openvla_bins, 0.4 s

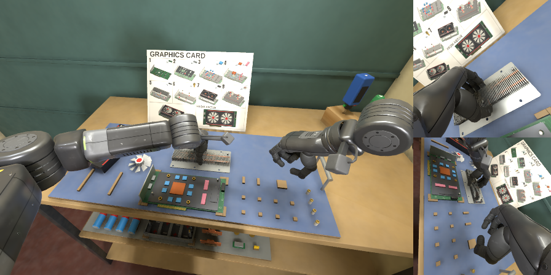R 205 82 485, 2 74 68, -67 -49 56, 7, tips 18 31 107, 18 63 108, 7 43 74, -10 40 66, -21 39 60. L -17 62 651, 2 74 68, -15 67 -72, 39, tips 16 -19 124, 21 -73 125, 4 -73 125, -12 -73 121, -28 -69 110. Base. Camera 516, -2 -74 -68

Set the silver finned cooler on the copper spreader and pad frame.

128 128 128 128 128 128 17 128 128 128 128 128 128 128 128 128 128 128 128 128 128 128 128 118 118 128 128 128 64 128 128 128 128 128 128 128 128 128 128 128 128 128 128 128 128 128 128
